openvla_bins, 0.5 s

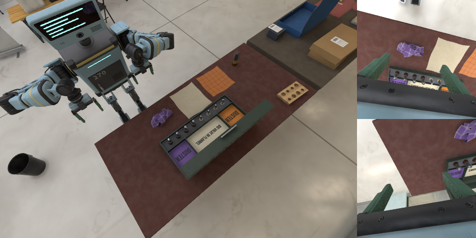R -508 -25 998, 29 65 70, 79 -57 21, 110. L -220 -270 1096, 9 45 89, 79 -58 21, 110. Base. Camera 2036, -9 -45 -89

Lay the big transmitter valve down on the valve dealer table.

128 128 128 128 128 128 255 128 128 128 128 128 128 255 143 200 128
